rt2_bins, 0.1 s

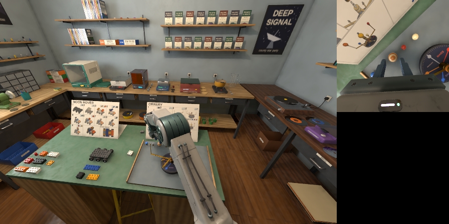R 649 261 76, 16 -15 -98, -67 -74 0, 40. Base. Camera 13 155 717, 85 5 -53, 5 -100 0

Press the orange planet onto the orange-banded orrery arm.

0 129 128 121 128 128 128 163 128 128 128
